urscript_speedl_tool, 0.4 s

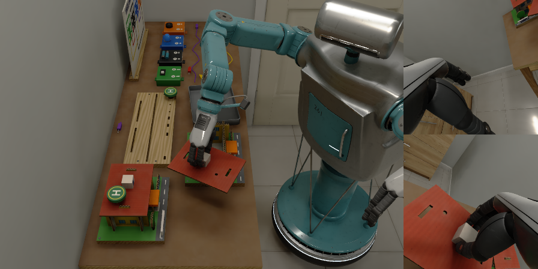R -1 795 720, 0 100 0, -48 0 -88, 25, tips 15 26 124, 21 66 125, 4 66 125. L 395 688 482, 0 100 0, 87 0 49, 96, tips 15 12 123, 21 -106 124, 4 -106 125. Base. Camera 981, 0 70 71, 100 1 0

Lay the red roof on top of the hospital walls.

speedl(in_tool([-0.039, -0.104, 0.003, 0.00, -0.01, 0.69]), a=5) # right
rq_move(228) # right
set_thumb([0.000, 0.000, 0.000]) # right
set_index([0.000, 0.000, 0.000]) # right
set_middle([0.000, 0.000, 0.000]) # right
speedl(in_tool([0.000, 0.000, 0.000, 0.00, 0.00, 0.00]), a=5) # left
rq_move(0) # left
set_thumb([0.000, 0.000, 0.000]) # left
set_index([0.000, 0.000, 0.000]) # left
set_middle([0.000, 0.000, 0.000]) # left
set_base([0.000, 0.000, 0.000])
